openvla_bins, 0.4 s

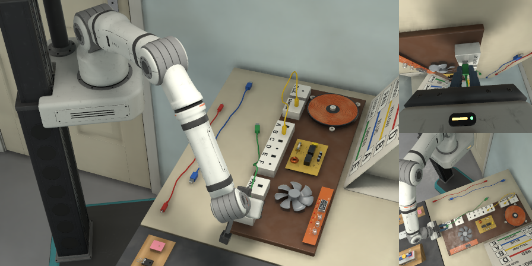R 132 189 1773, 29 9 95, -93 -22 30, 15. Base. Camera 1399, -4 -75 -66

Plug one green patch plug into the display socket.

129 135 134 128 128 128 0 128 128 128
